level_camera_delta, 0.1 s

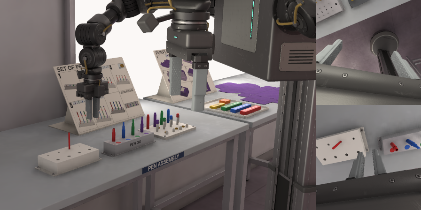R -216 455 1613, 0 100 1, 64 0 77, 20. L 57 194 835, 0 100 0, -29 0 96, 110. Base. Camera 1465, 1 25 97, 100 -3 0

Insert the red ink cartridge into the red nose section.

R454500465499500500500 L501500500 B500500500
